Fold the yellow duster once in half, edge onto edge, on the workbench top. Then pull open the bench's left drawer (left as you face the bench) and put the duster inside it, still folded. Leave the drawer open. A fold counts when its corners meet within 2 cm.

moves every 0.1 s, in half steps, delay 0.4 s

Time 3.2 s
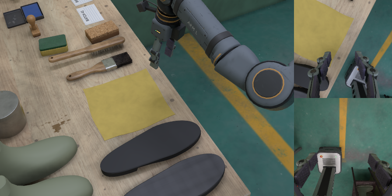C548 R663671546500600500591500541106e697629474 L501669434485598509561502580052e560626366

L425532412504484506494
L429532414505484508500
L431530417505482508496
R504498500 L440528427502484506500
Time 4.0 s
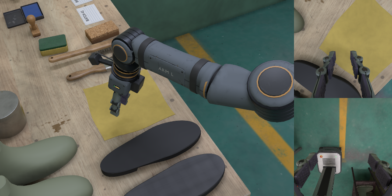C548 R663670546500600500591500542106e697629474 L472681403477597511541500591034e557617356

hold
hold
L506498498
hold
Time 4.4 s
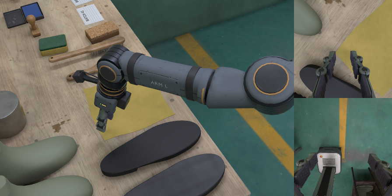C548 R663671547500600500591500542106e697629474 L467684397475596511538500593034e556618360

R502498498
hold
hold
L506494500
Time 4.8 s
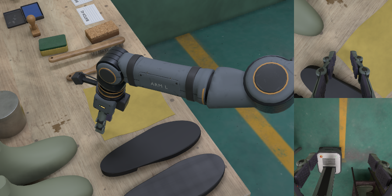C548 R663671547500600500591500541106e697629474 L466684397475596510538500593034e556618360

L510494499
L510494497
hold
hold
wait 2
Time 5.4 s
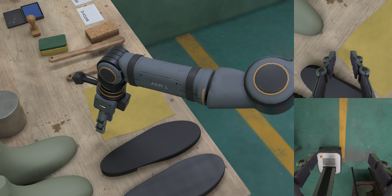C548 R663671547500600500591500541106e697629474 L467684397475596510538500593034e556618359

L504500498
L504504496
L504508496
L504510496
L502510498
L502510498
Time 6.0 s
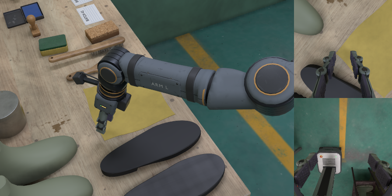C548 R663671547500600500591500541106e697629474 L467684397475596510538500593034e556618359

L502508496
L504510496
L504510496
L504510498
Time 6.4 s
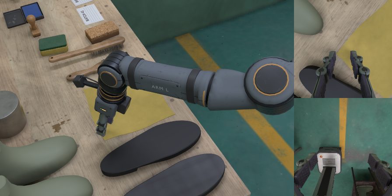C548 R663670547500600500591500542106e697629474 L467687396475596510538500593034e557619361

L504508496
L504508496
L504508496
L504508498
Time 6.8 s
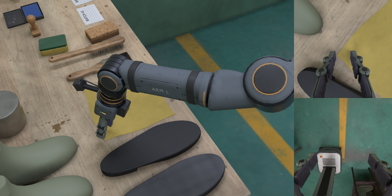C548 R663670547500600500591500541106e697629474 L466690396475596510538500593034e557620363

L504510498
L504510500
L504510498
L504508498
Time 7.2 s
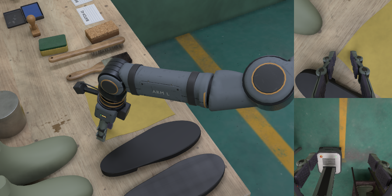C548 R663671547500600500591500541106e697629474 L466692395475596510538500593034e557621364

L506510498
L504496498
L504496498500500500497
hold
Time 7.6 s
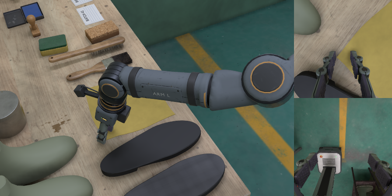C548 R663670547500600500591500541106e697629474 L466694395475596511538500593034e557621366

hold
hold
hold
L506502498
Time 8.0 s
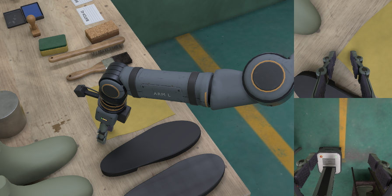C548 R663671547500600500591500541106e696629474 L466694395475596511538499593034e557621366

L506506500500500500490
L508506503
L508506505498500500490
L509506507498500500490
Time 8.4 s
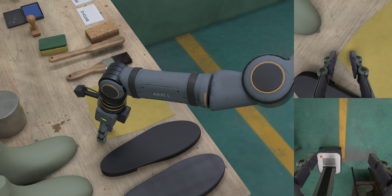C548 R663671547500600500591500542106e697629474 L466694395474596511538500593031e557621366

L509506507498500500491
L509506509500500500494
L509504509
L508504505500500500495
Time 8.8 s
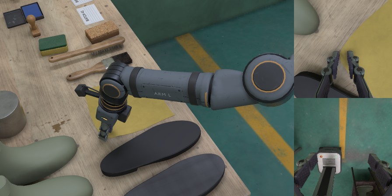C548 R663671547500600500591500541106e696629474 L467694397474596511538499593015e557622366

hold
hold
hold
L508500501500504500500
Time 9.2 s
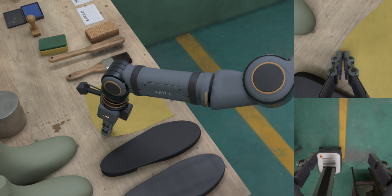C548 R663670546500600500591500542106e696629474 L467694398474596511538500593002e557622366

L510496503498510502500
L512488503498516504500
L514480503498522506500
L518470505499528508500
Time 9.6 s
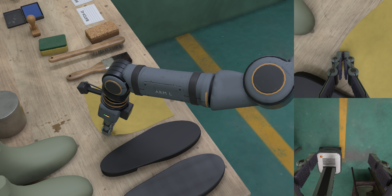C548 R663671547500600500591500541106e696629474 L468694399474596511539500592002e558622365

L523466508497534510500
L523462514497536510500
L522460522495538510500
L521458536493538513500
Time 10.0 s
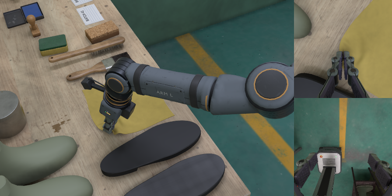C548 R663671547500600500591500541106e697629474 L469692400472595513550503587002e558621358

L522456548491536513500
L523454556489536513500
L523454556489536515500
L525458554489536515500
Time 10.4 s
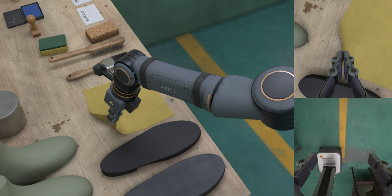C548 R663670546500600500591500541106e697629474 L473685404468593517569511572002e558615350

L530464550489536515500
L536474543487534515500
L543484535483532517500
L549492530481530518500
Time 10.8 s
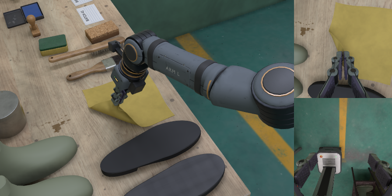C548 R663671547500600500591500542106e696629474 L477676416463591518583524550002e557613349

L552494526481530518500
L556496523481530518500
L556498523481530518500
L556500525479530516500
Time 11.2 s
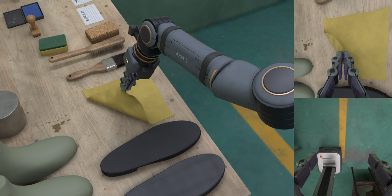C548 R663670547500600500591500541106e696629474 L485674423456588517588538528002e557613348

L556500525479530516500
L554498524481530518500
L552502518481530518500
L549508508479528518500
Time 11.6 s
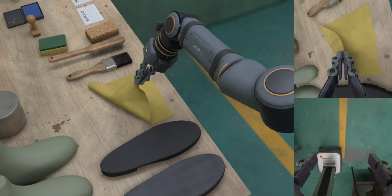C548 R663670547500600500591500541106e696629474 L494674428450585515587549508002e558614347

L548516498475524518500
L543524486474522520500
L540530479474520520500
L538534473474520520500
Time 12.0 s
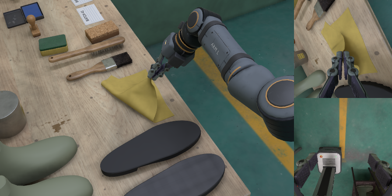C548 R663670547500600500591500541106e696629474 L504676432442580514578559482002e561620346

L536532471473518518500
L528524474475516516500
L518516476479514514500
L502500478483506509500
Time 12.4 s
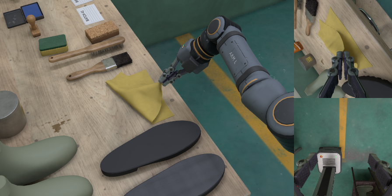C548 R663671547500600500591500541106e696629474 L511681429435575510568564463002e568629344

L490488479486500503500
L480476480488496501500
L478474480488494501500
L478474482490494501500
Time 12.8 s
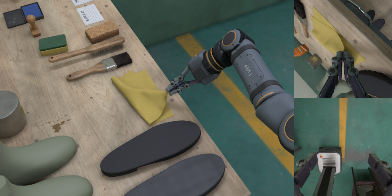C548 R663670547500600500591500541106e696629474 L514684424429570505558563448002e573634342

L483476483490496501500
L489482489494498500500
hold
hold
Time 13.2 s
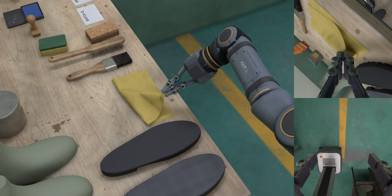C548 R663670547500600500591500542106e696629474 L509680421428570497560559446002e570631343

hold
hold
hold
L502498498
